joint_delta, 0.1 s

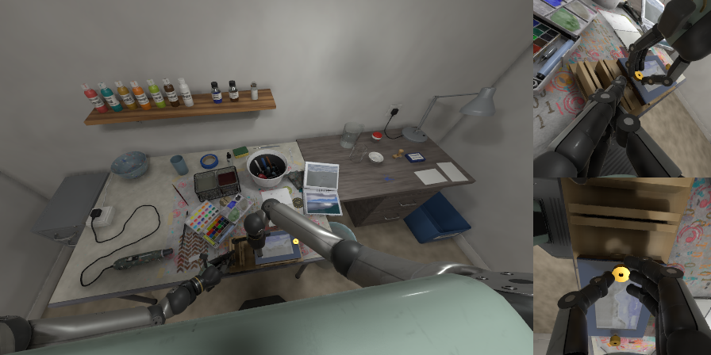R joints 23 7 -48 73 -74 -68 109, 403 -12 50, 0 0 -100, 99 15 0, 18, tips 0 -19 145, 23 11 146, 0 16 146, -23 12 145. L joints 24 49 -105 92 34 3 160, 359 100 75, 56 -69 -46, -54 -72 43, 0, tips 0 -22 143, 23 -3 154, 0 -32 158, -23 -8 156. Torso joints 908. Base. Head -9 52. Camera 126 -11 888, 61 -9 -78, -15 -99 0

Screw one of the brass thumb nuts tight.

R504496498497504503496485t500505498i500499500m500498500r500500500 L500498500495498499500500t500485490i500494501m500518499r500481502 B500500500 E499500
